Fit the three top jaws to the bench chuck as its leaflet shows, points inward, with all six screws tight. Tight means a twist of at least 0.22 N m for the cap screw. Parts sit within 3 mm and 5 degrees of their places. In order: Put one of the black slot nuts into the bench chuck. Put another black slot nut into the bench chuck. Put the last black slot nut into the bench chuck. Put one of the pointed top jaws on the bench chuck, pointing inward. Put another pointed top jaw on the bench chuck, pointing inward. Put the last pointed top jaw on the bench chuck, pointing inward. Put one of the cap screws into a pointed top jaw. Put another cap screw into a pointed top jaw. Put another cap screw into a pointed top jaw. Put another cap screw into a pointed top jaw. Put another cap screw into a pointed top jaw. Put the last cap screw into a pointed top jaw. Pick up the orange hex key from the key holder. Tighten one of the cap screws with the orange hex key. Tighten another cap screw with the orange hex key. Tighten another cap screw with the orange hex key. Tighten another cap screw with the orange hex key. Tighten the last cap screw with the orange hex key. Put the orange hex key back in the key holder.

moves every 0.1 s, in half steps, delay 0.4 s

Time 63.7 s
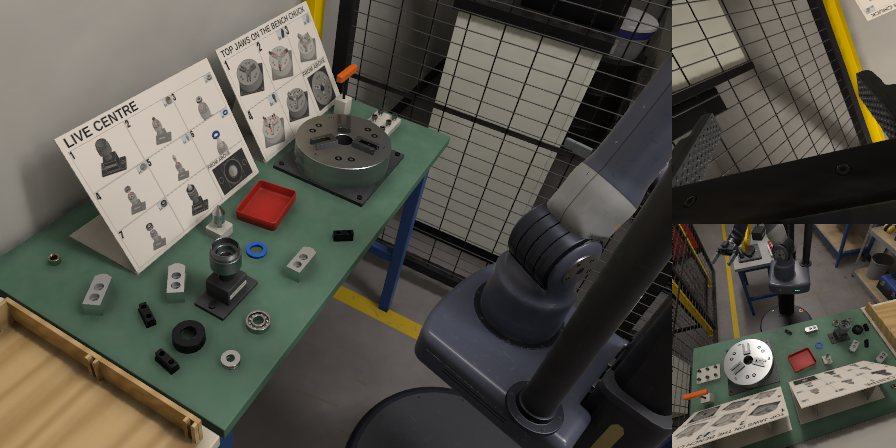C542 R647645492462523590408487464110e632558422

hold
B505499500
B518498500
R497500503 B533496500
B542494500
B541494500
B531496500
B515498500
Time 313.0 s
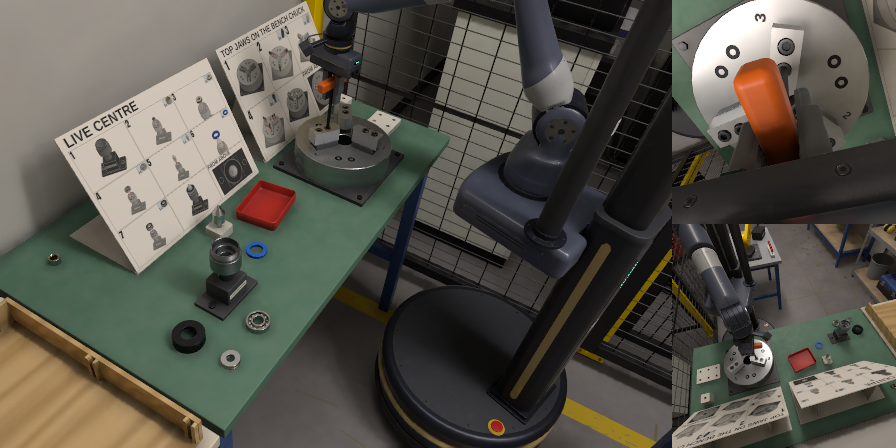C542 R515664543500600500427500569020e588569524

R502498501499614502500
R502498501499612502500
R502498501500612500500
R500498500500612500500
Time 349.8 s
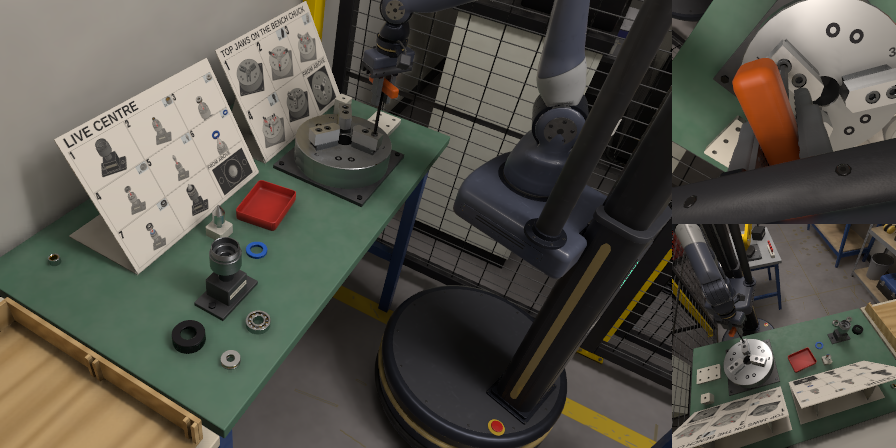C542 R544661540499600501414500449020e611557519

R504500501500614500500
R502500501500614500500
R502500501500614500500
R503500499500614500500
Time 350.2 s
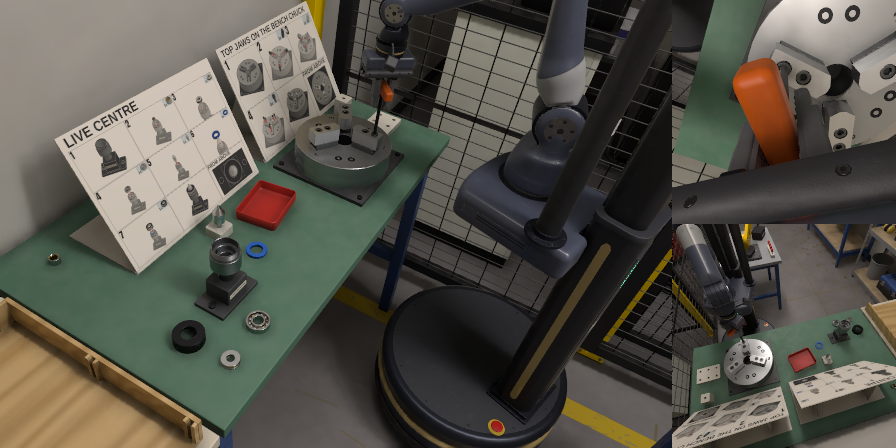C542 R544663540500600501401500488020e611557519

R503500499500616500500
R503500499500616500500
R502500501500614500500
R502500501500618500500
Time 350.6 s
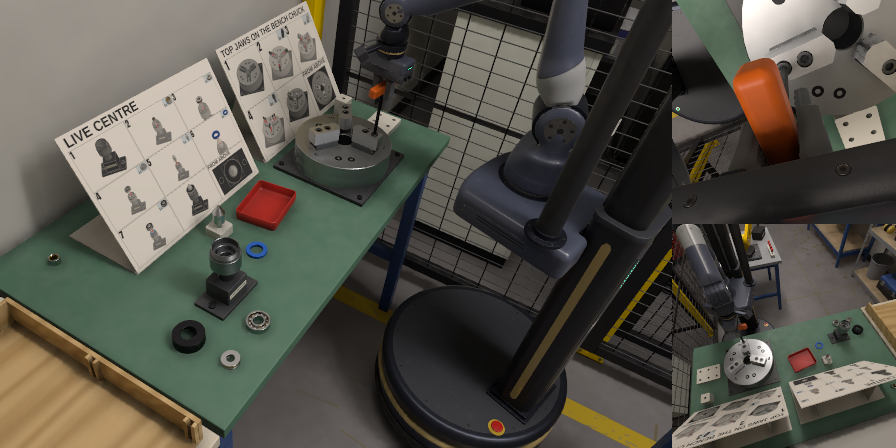C542 R544663540500600500427500569020e611557519

R502500501500618500500
R502500501500614500500
R500500500500616500500
R500500500500614500500
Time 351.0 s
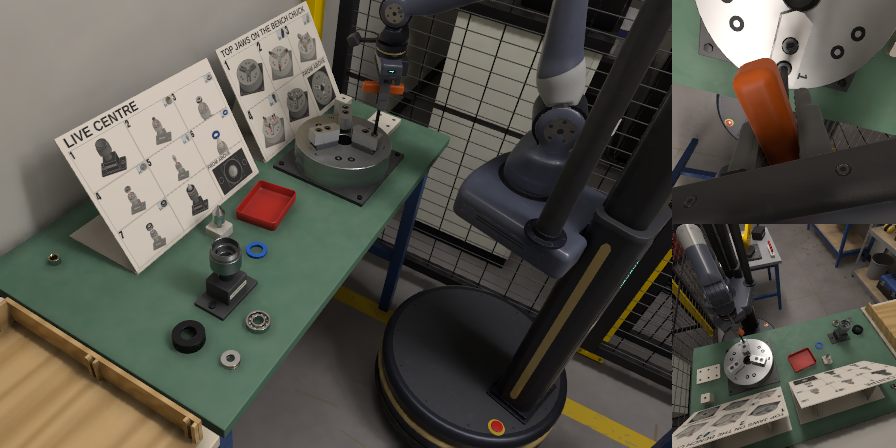C542 R544663540500600500507500600020e611557519

R500500500500616500500
R502500501499616502500
R502500501499616502500
R500500500500616500500
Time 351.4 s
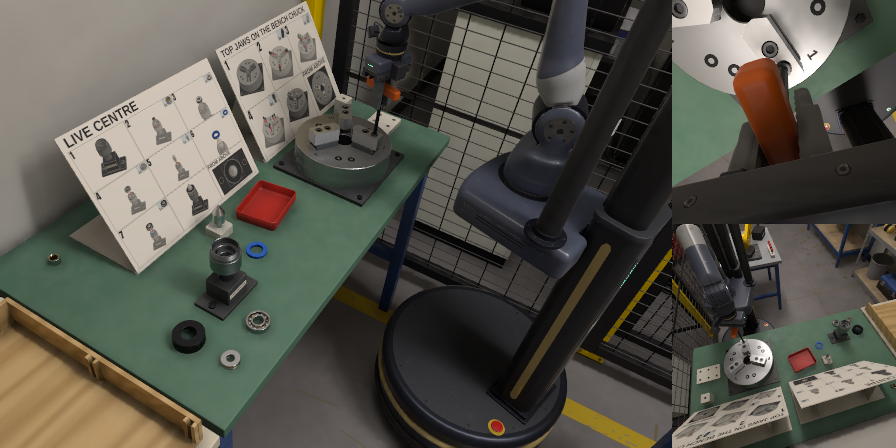C542 R544663539500600500582500558020e610557519

R500500500500616500500
R499500502500616500500
R501500503500616500500
R501500503500616500500
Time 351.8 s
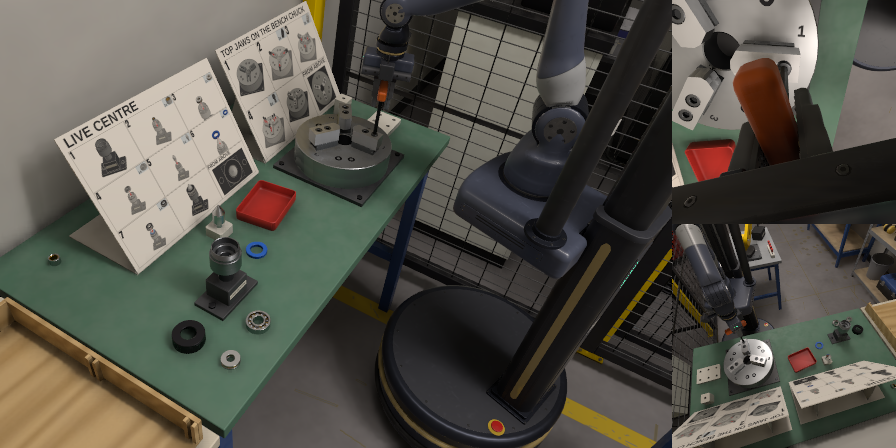C542 R544663539499600499596501474020e611557519

R502500501500608500500
R502500501500566500500
R502500501500522500500
hold
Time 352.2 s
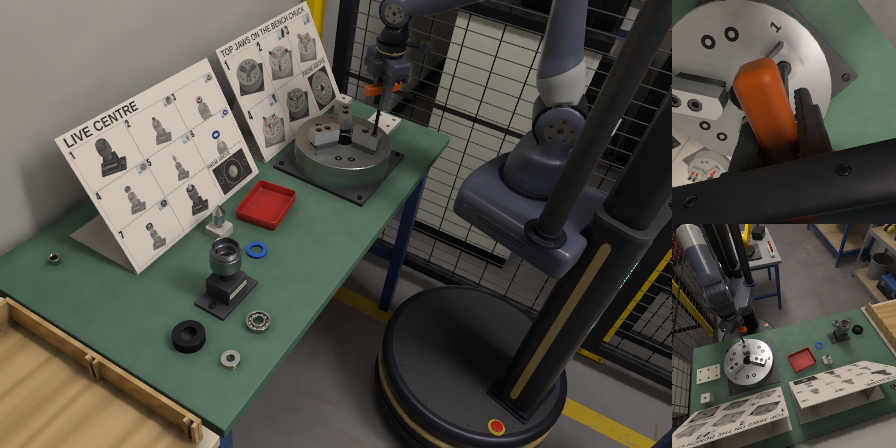C542 R544663540499600500541500409020e610557519

hold
R502492501500484500500
R503484499500464500500
R503486499500432500500
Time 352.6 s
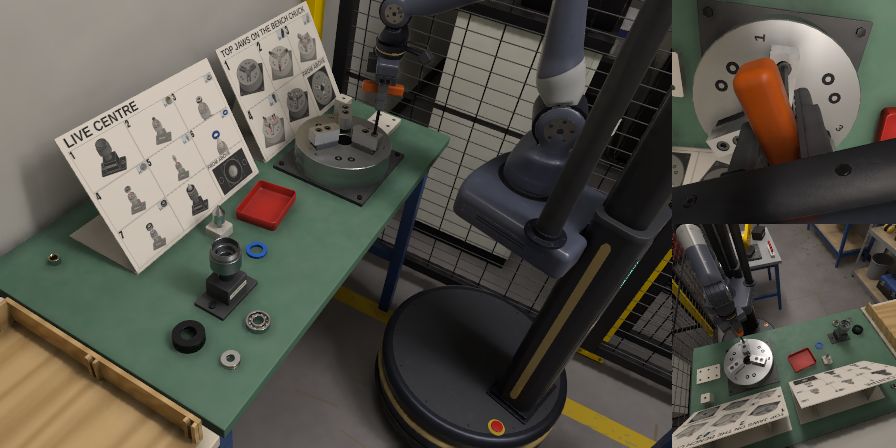C542 R544663540499600500490500401020e610557519

R503494499500402500500
R502498501500390500500
R502500501499386502500
R503500499499386502500
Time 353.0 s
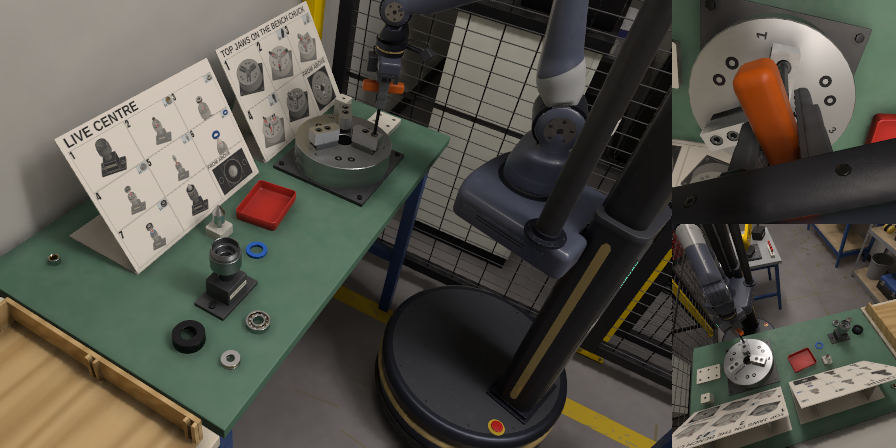C542 R544662540499600500503500400020e611557519

R503498499500386500500
R502498501500388500500
R504498501500384500500
R504498501500386500500
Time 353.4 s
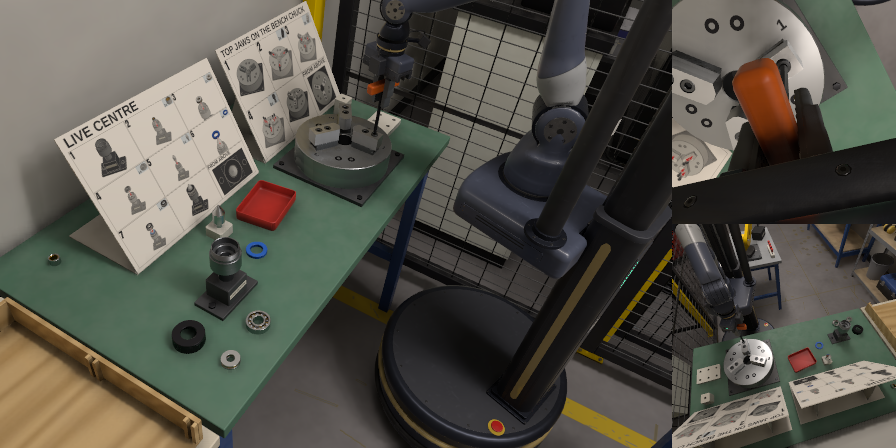C542 R544661539499600500574501433020e612557519

R502498501500386500500
R502500501500386500500
R504500501500388500500
R504498501500384500500
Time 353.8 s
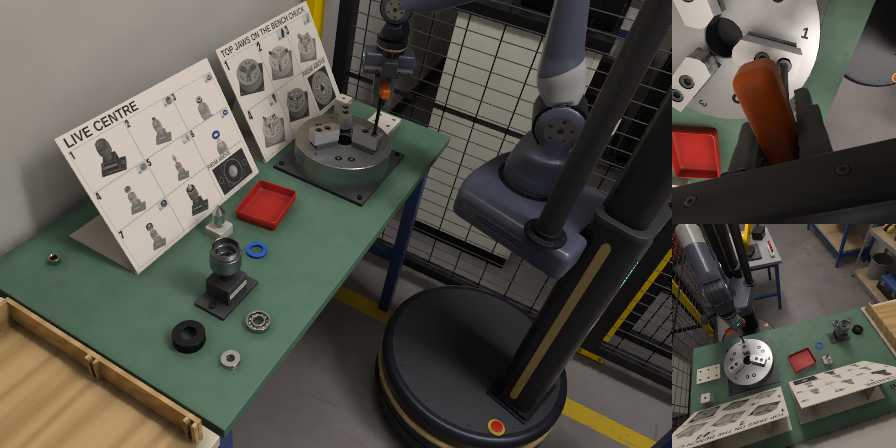C542 R544661539499600499599501513020e612557519

R502498501502386501500
R501498503502386501500
R501498503500384500500
R501498503500386500500
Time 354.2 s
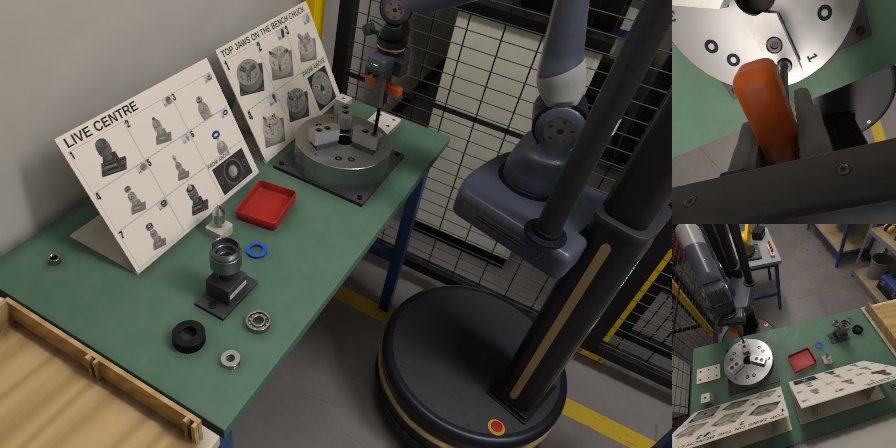C542 R544661539500600500554500584020e611557519

R502500501500386500500
R502498501500386500500
R502498501500388500500
R501498503500384500500
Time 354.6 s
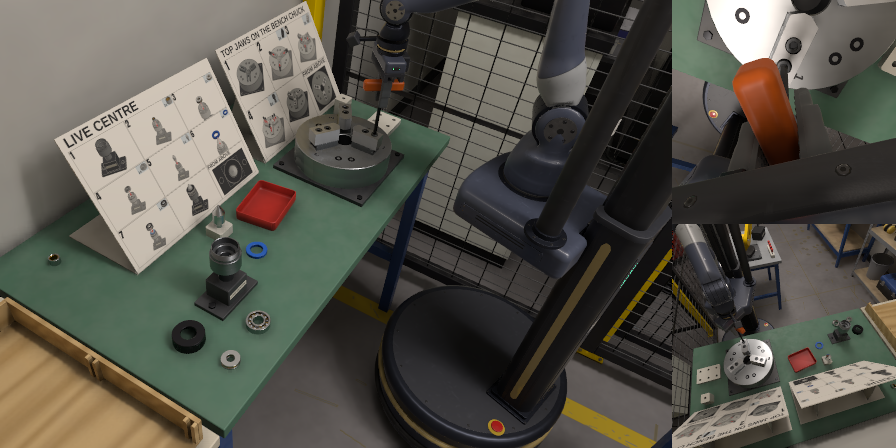C542 R544661540500600501470499595020e612557519

R499498502500386500500
R500498500500386500500
R501500498500394500500
R502500501499434502500
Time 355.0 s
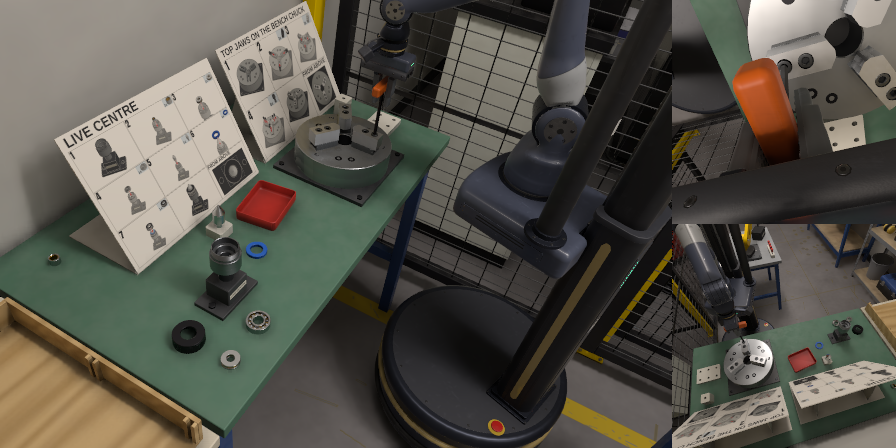C542 R544661540500600501407500538020e612557519

R502498501499476502500
hold
hold
R502500501500502500500
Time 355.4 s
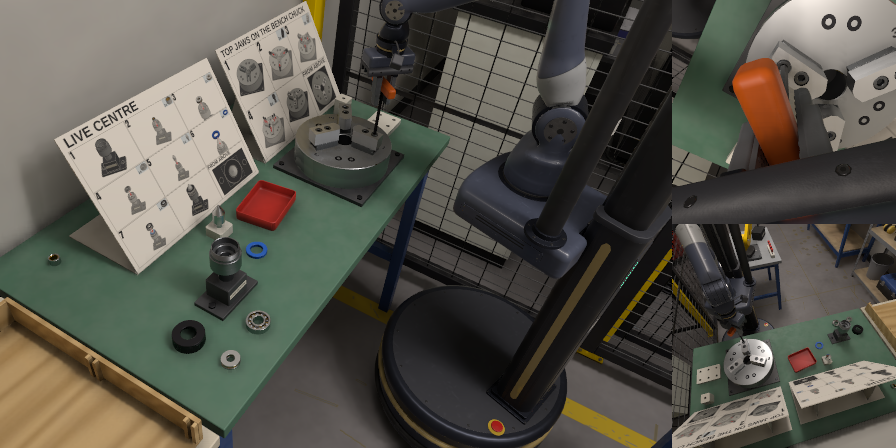C542 R544661540500600501410500456020e611557519

R501504503501506498500
R503508503501508498500
R502508501500516500500
R504506501500554500500
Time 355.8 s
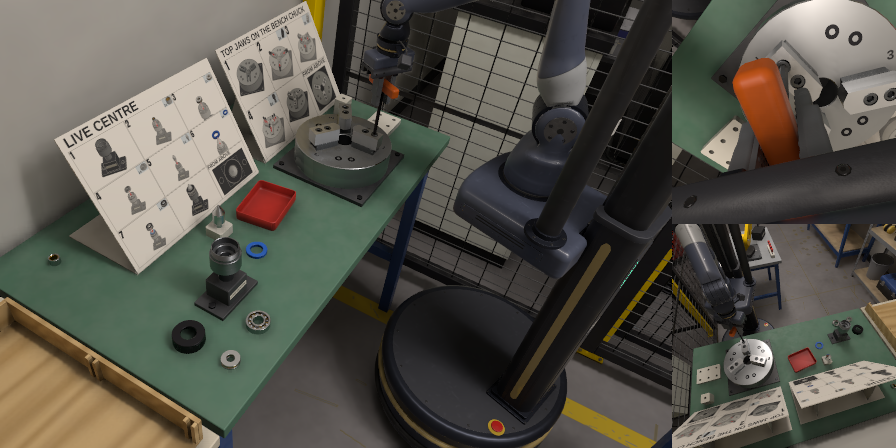C542 R544661540499600501415499447020e612557519

R504502501500594500500
R504500501500614500500
R504500499500616500500
R503500499500614500500
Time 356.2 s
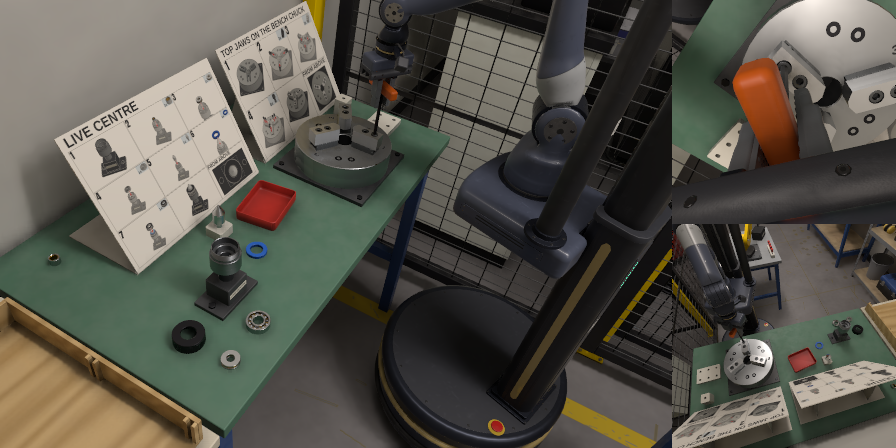C542 R544663540500600501411500454020e611557519

R503500499500616500500
R503500499498618499500
R503500499498618499500
R503500499498616499500
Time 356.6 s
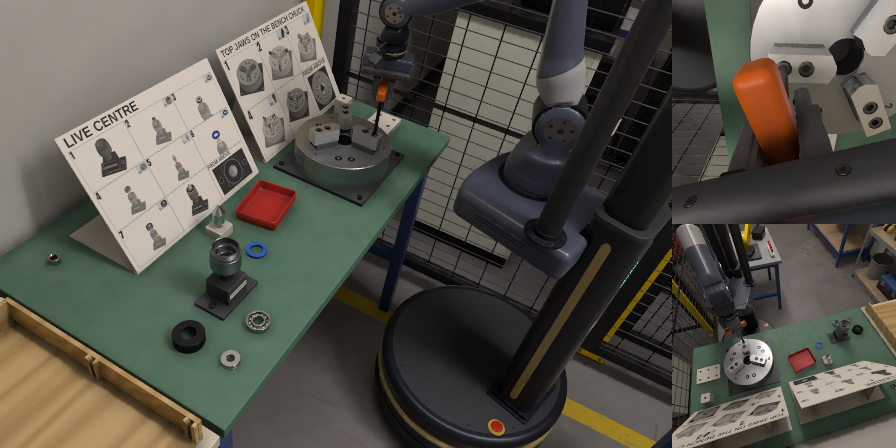C542 R544663540500600501405499530020e611557519

R503500499500614500500
R503500499500616500500
R502500501499616502500
R500500500497618501500
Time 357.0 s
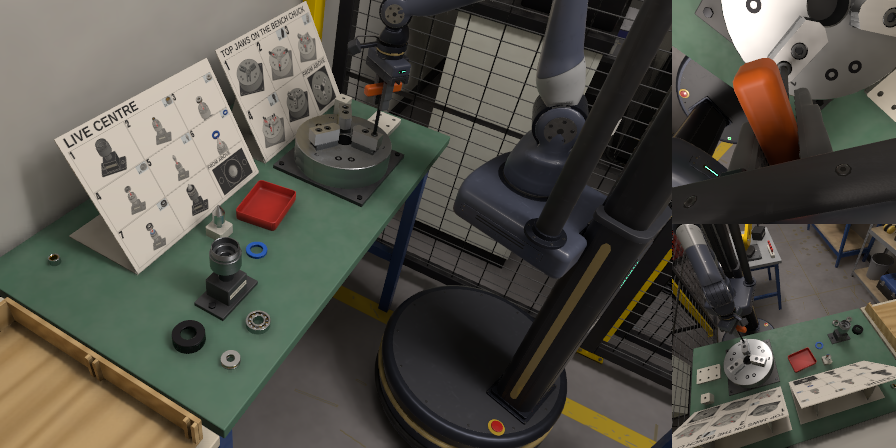C542 R544663540500600500464500593020e611557519

R500500500498618499500
R500500500500616500500
R500500500500614500500
R500500500499616502500
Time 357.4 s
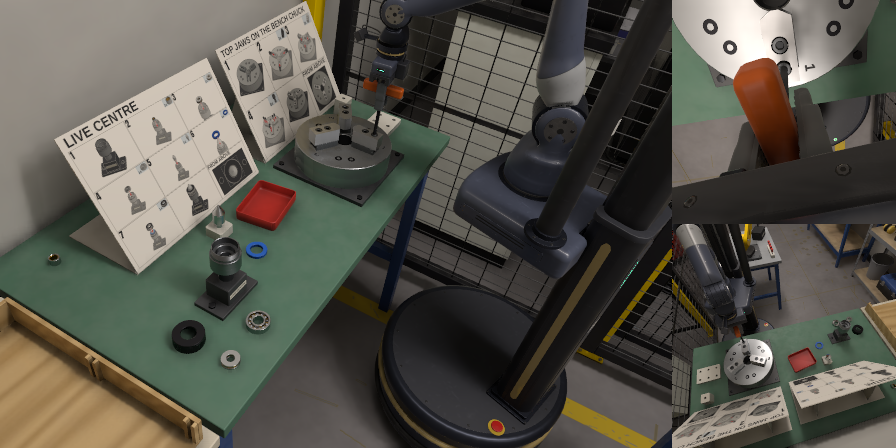C542 R544663539499600500548500588020e611557519

R500500500499614502500
R500500500500616500500
R499500502500616500500
R501500503499614502500
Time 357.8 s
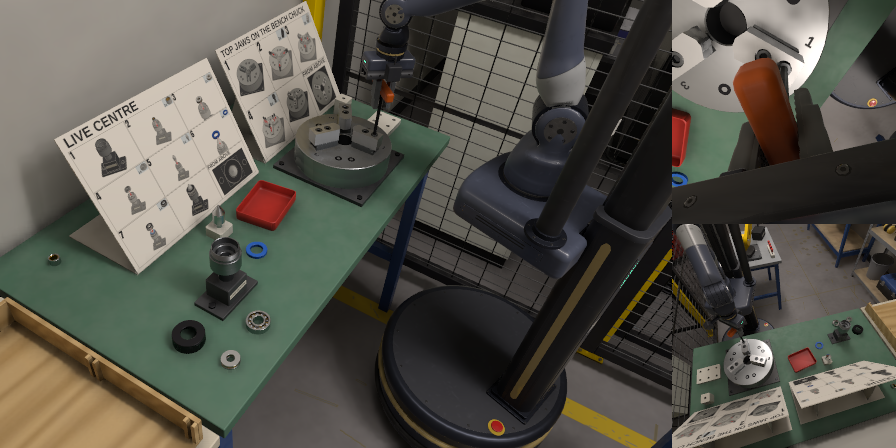C542 R544663539500600500599501517020e610557519

R501500503499616502500
R502500501500616500500
R502500501500608500500
R502500501500566500500
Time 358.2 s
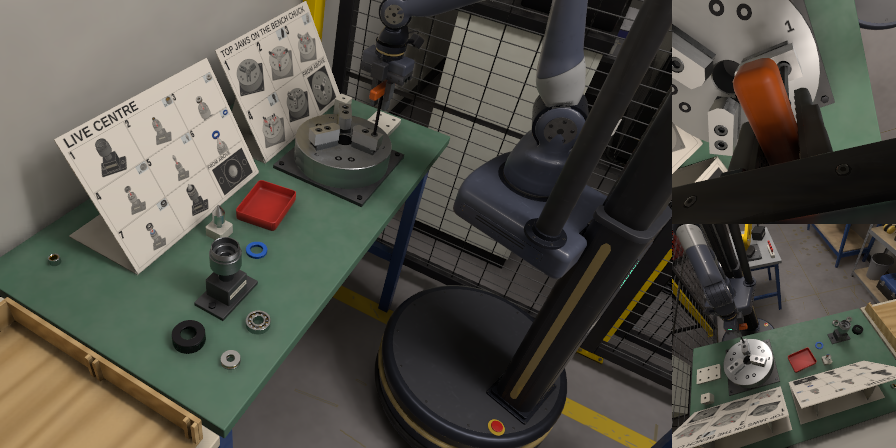C542 R544663539499600500576501435020e610557519

R502500501500522500500
hold
hold
R502492501500484500500
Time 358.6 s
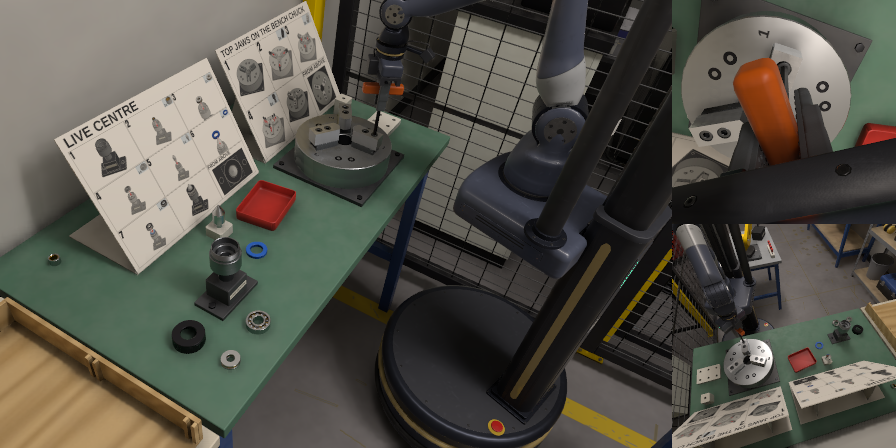C542 R544663540499600501500501400020e611557519

R502484501500464500500
R502486501500432500500
R502496501500402500500
R503500499500390500500
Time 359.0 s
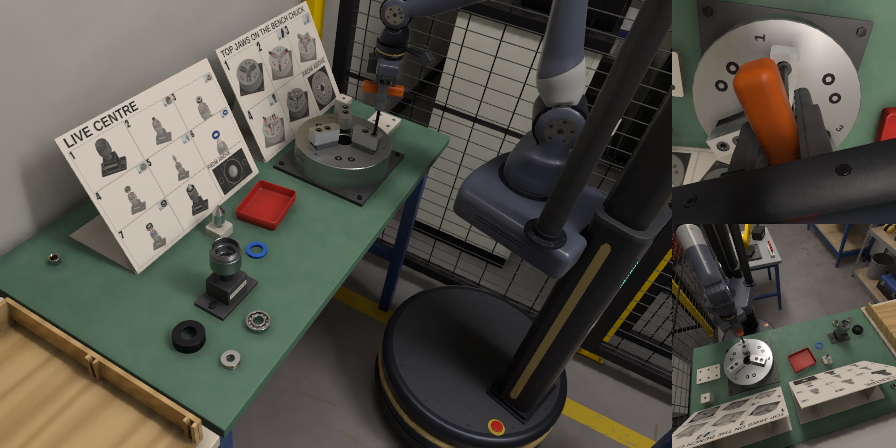C542 R544663540499600501490501400020e611557519

R503498499500384500500
R503498499500386500500
R502498501500386500500
R504500501500388500500
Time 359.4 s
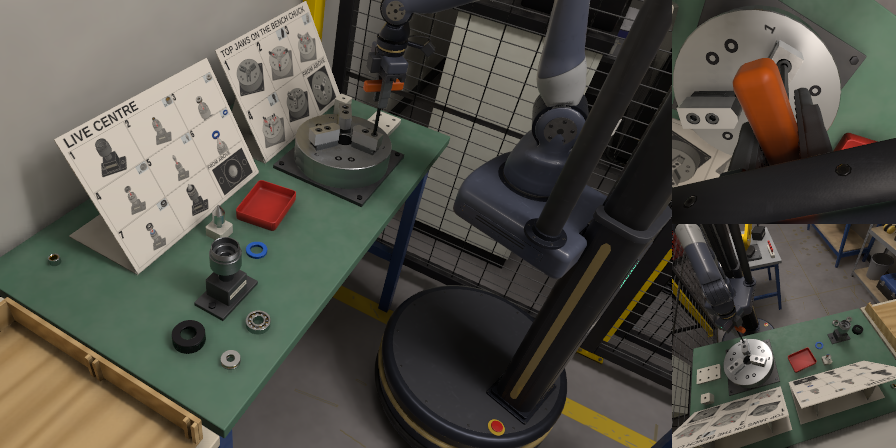C542 R544662540499600500539501408020e612557519

R504498501500386500500
R502498501500386500500
R502498501500384500500
R504500501500386500500
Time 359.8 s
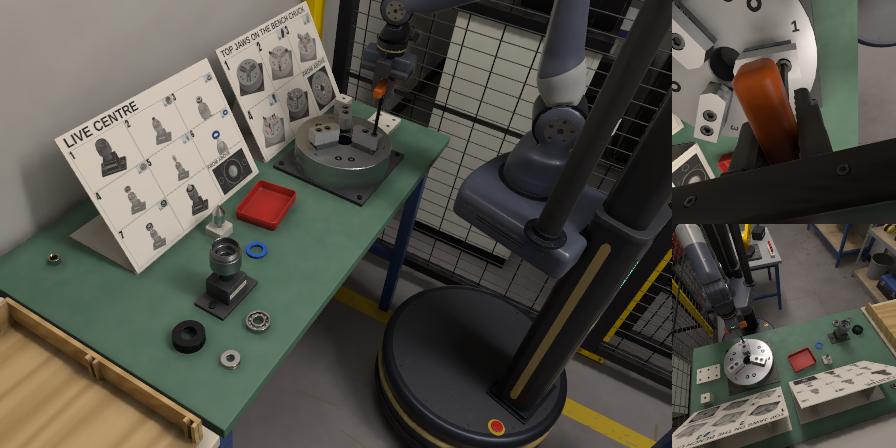C542 R544661539499600500595501470020e612557519

R504498501500386500500
R502498501500388500500
R502498501500386500500
R502500501500386500500
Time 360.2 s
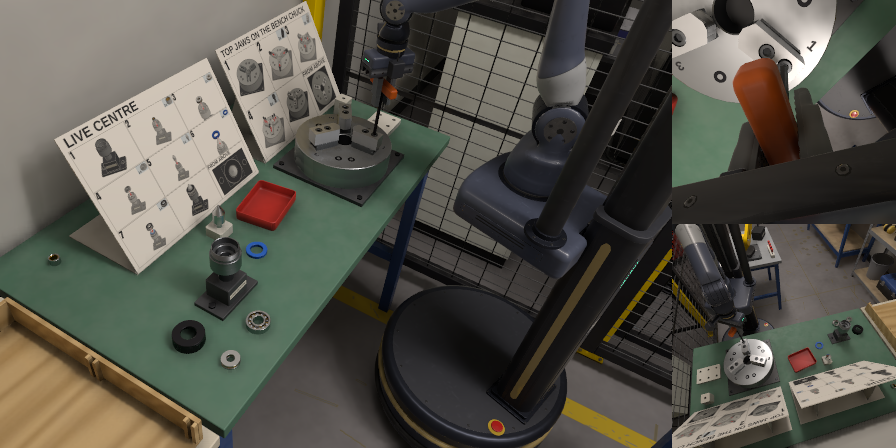C542 R544662539499600499584501554020e611557519

R501498503500386500500
R501498503500386500500
R501498503499388502500
R502498501499386502500
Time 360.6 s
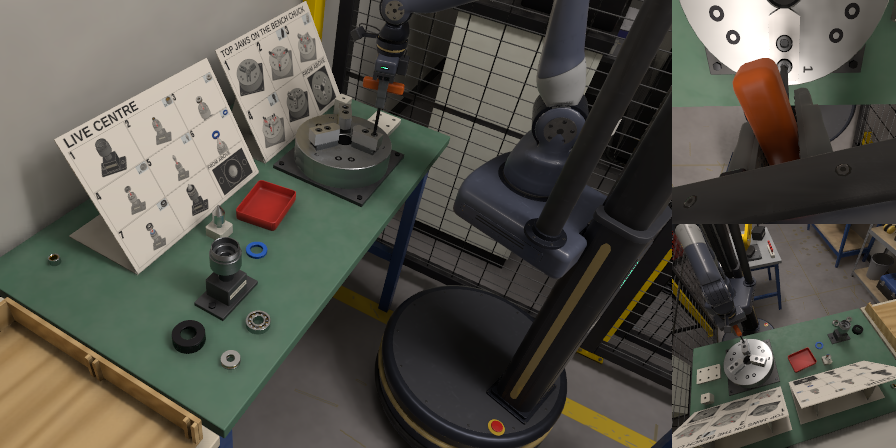C542 R544662539500600500513500599020e611557519

R502498501502386501500
R502500501502384501500
R500500500500386500500
R499498502500388500500
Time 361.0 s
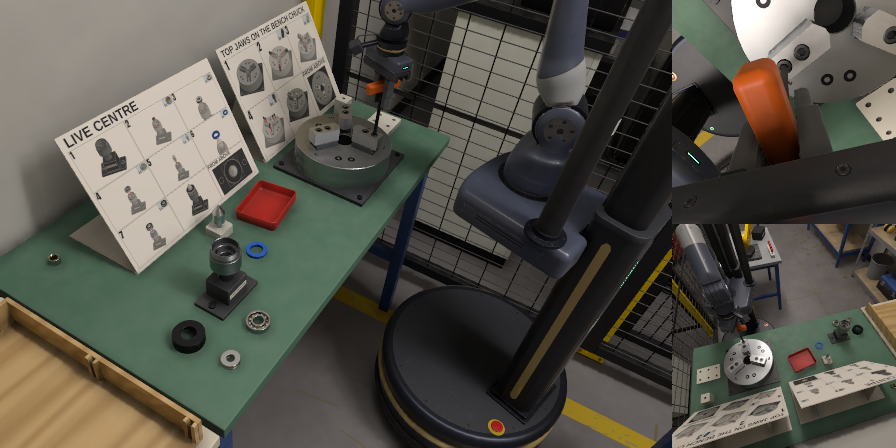C542 R544662540500600500432500573020e611557519

R500498500500394500500
R502498501500434500500
R502498501499478502500
hold
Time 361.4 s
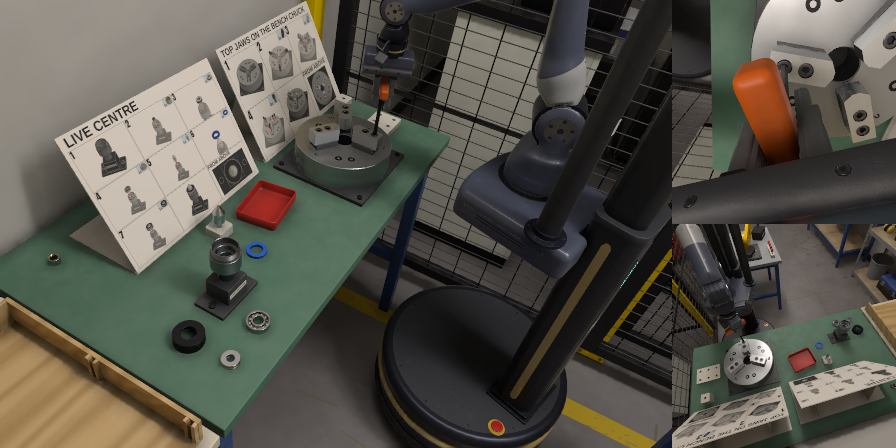C542 R544662540500600501400500495020e611557519

R502498501500500500500
hold
R502500501500504500500
R504504501500506500500
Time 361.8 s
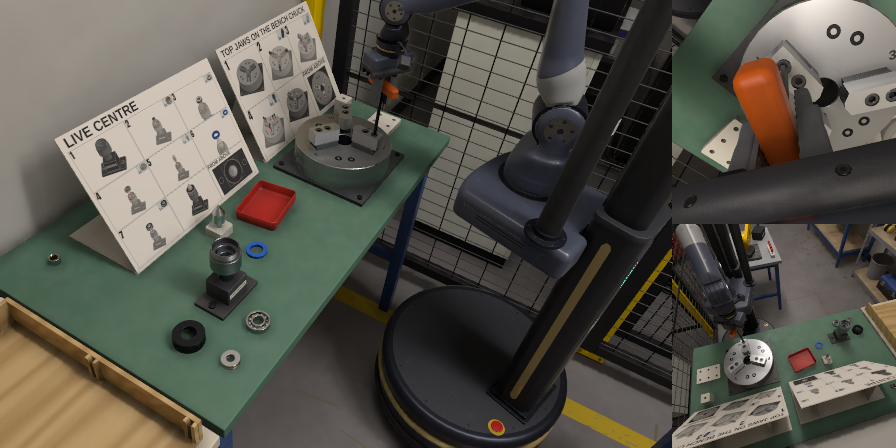C542 R544662540499600501416500446020e611557519

R504508501500508500500
R502508501500518500500
R502506501500556500500
R504502501500594500500
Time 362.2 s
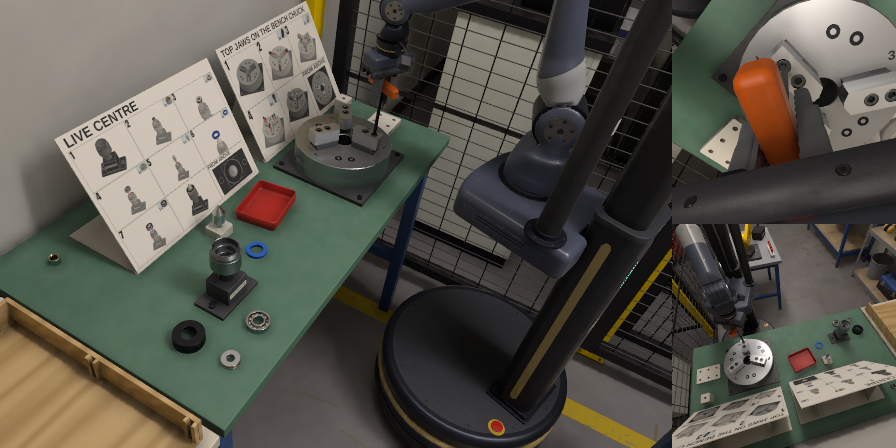C542 R544662540499600501415500447020e611557519

R504500501500612500500
R504500501500614500500
R503500499500616500500
R503500499500614500500
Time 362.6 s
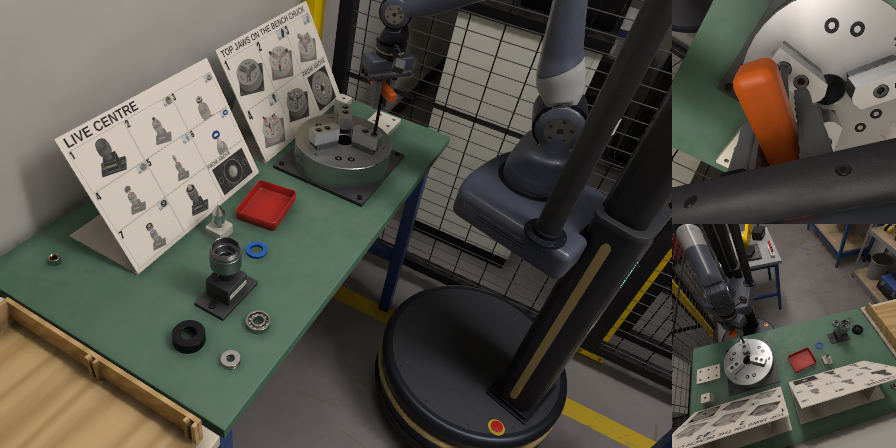C542 R544663540499600501406500467020e610557519

R503500499498616499500
R502500501498616499500
R502500501498616499500
R503500499500614500500
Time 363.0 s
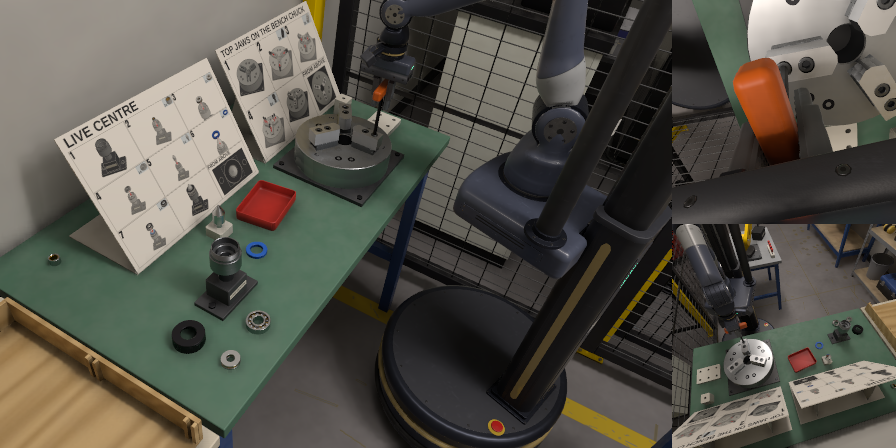C542 R544663540499600501413499550020e611557519

R503500499500616500500
R503500499500614500500
R500500500499616502500
R500500500499616502500
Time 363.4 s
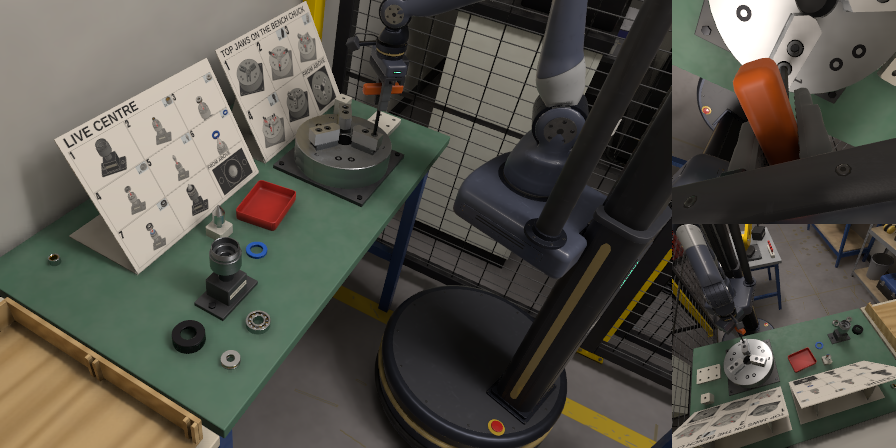C542 R544664540500600500485500599020e610557520

R500500500500614500500
R500500500500614500500
R500500500499616502500
R501500503499616502500
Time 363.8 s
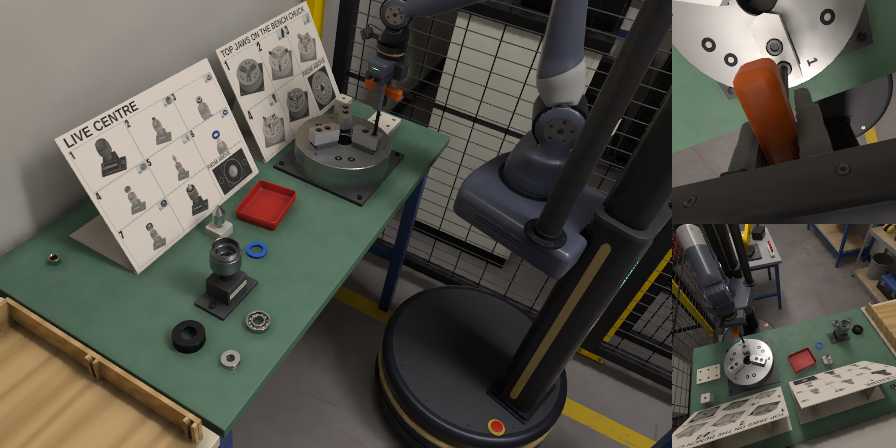C542 R544664539499600500567500574020e611557519

R499500502499616502500
R499500502500616500500
R501500503500616500500
R501500503499616502500
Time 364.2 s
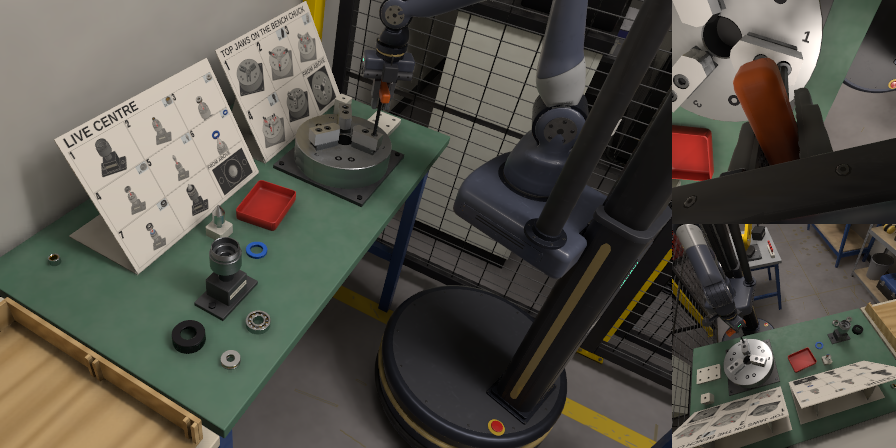C542 R544664539499600500600501496020e611557519

R501500503502616501500
R501500503502610501500
R501500503500566500500
R501500503500524500500
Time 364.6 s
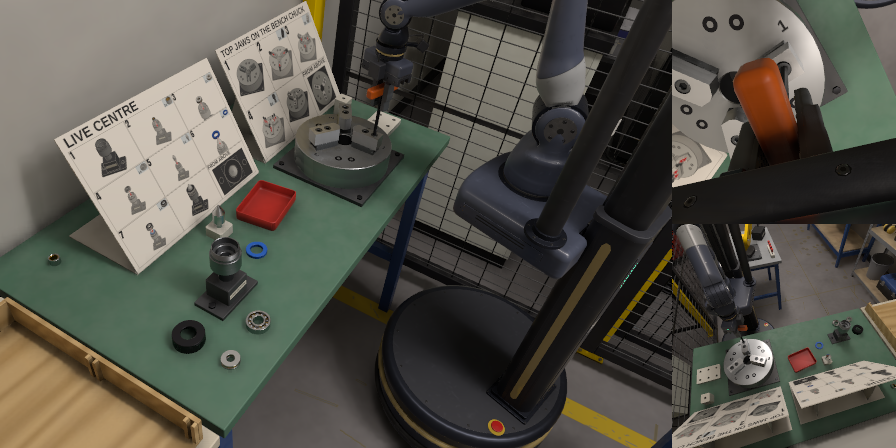C542 R544664539499600500560501420020e610557519

hold
hold
R502492501502484501500
R502484501502464501500
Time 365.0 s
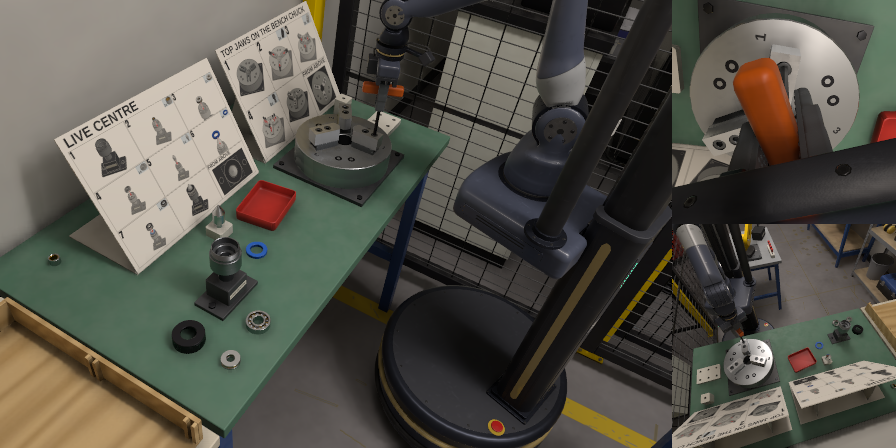C542 R544664540499600500492500400020e610557519

R502486501502432501500
R503496499500402500500
R503500499500388500500
R504498499500386500500
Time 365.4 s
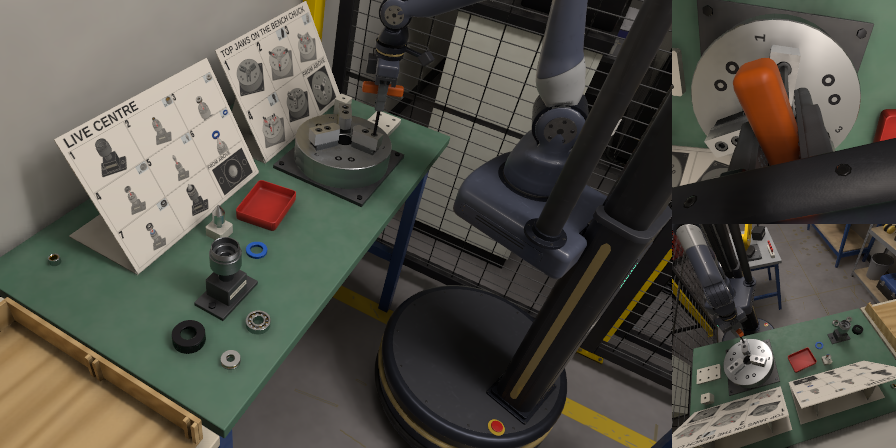C542 R544663540499600501495501400020e610557519

R504498499500388500500
R502498501500386500500
R502498501500384500500
R502498501500388500500
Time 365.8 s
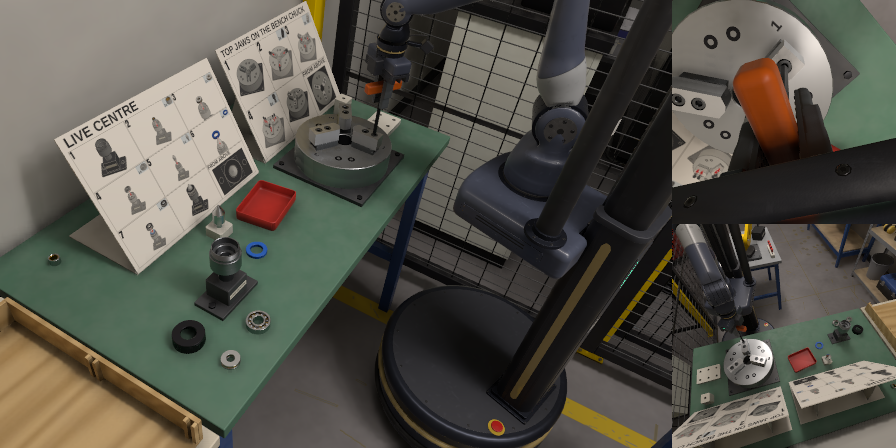C542 R544662539498600501558502419020e612557519

R504500501500384500500
R504500501501386498500
R504498499501388498500
R502498501500388500500
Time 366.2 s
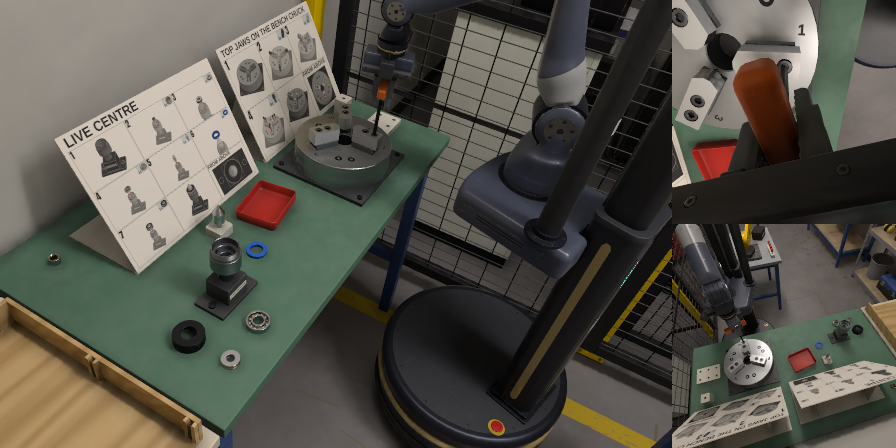C542 R544662539498600500600502491020e612557519

R502498501500386500500
R502498501500386500500
R502498501500386500500
R503500503500388500500
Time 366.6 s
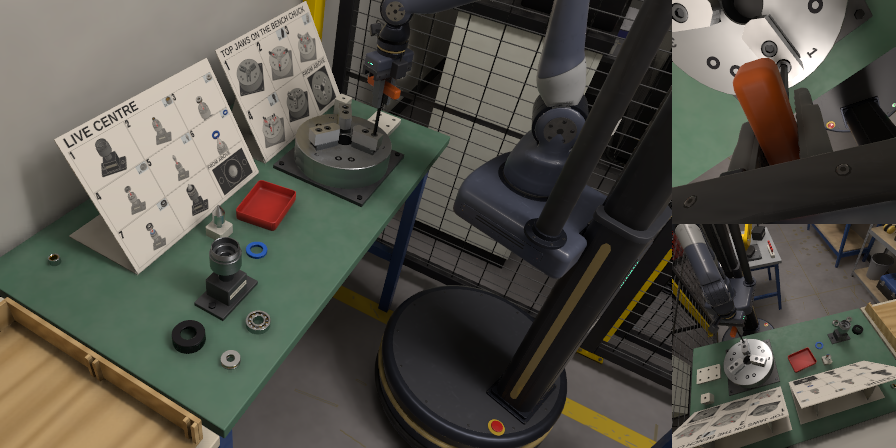C542 R544662539500600500570501571020e611557519

R501500503500384500500
R501498503499384502500
R502498501499388502500
R502498501502386501500
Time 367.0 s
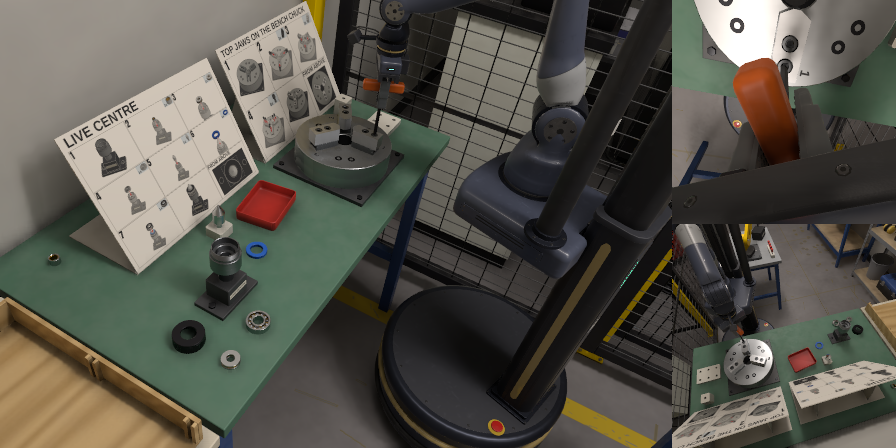C542 R544662539500600500491500600020e611557519

R500498500502384501500
R500498500500386500500
R501498503500388500500
R501500503500394500500
